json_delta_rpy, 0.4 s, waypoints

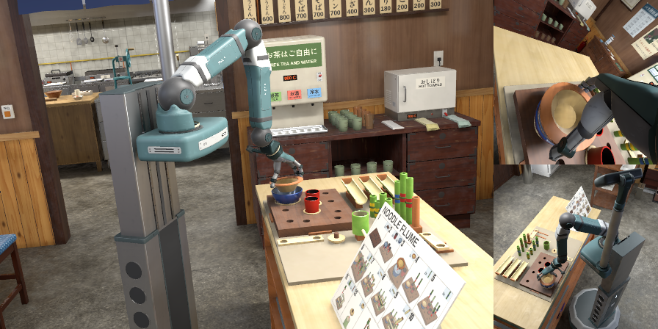R 255 406 123, 1 3 -100, 46 89 3, 96, tips 15 -24 116, 22 116 119, 4 115 121. Base. Camera 880 -1406 736, -38 88 -27, 92 37 -8

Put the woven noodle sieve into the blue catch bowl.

{"arm": {"position": {"x": -0.3, "y": 1.8, "z": -17.6}, "rotation": {"roll": 0.0, "pitch": -0.1, "yaw": -0.1}, "thumb": {"thumb_x": -1.5, "thumb_y": 1.1, "thumb_z": -0.4}, "index": {"index_x": -0.2, "index_y": -5.3, "index_z": 2.1}, "middle": {"middle_x": -0.1, "middle_y": -3.2, "middle_z": 0.7}}}
